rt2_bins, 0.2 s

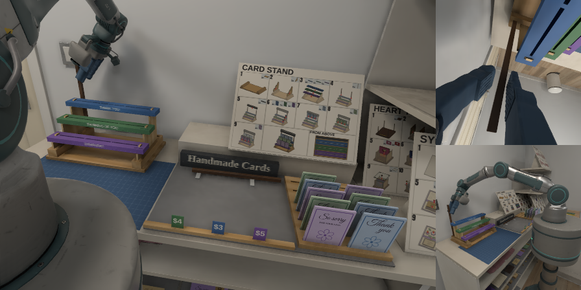R 818 57 249, 19 54 -82, -93 36 2, 22. Base. Camera -216 -193 478, 86 -25 -45, -24 -97 8

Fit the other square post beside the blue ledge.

0 124 119 139 128 128 128 127 128 128 128
